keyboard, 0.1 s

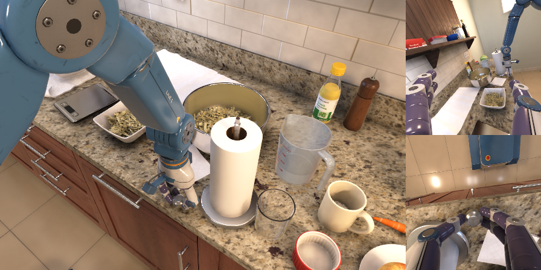R -61 606 408, 0 100 0, -76 0 65, 22, tips 0 -21 145, 12 18 146, -12 19 146. L -460 289 761, 97 6 -22, -22 40 -89, 126, tips 0 75 145, 12 -74 147, -12 -74 147. Camera 633, 0 69 72, 100 1 0

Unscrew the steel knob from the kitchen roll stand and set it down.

R> f2 x15
